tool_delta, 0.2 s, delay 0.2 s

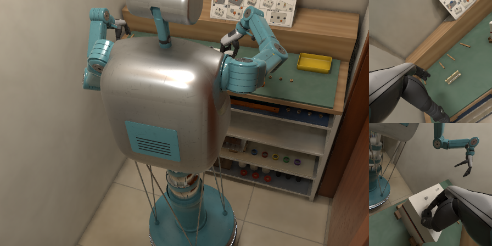R 101 1051 1334, -1 100 0, -100 -1 4, 12, tips 16 29 124, 16 67 125, 6 44 64. L -402 992 1455, 0 100 0, -32 0 -95, 96, tips 15 12 123, 21 -106 124, 4 -106 125. Base. Camera 1984, -8 74 66, 99 10 0

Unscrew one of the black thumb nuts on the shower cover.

R501500500500500485488t500509498i501490498m500500500 L500500500
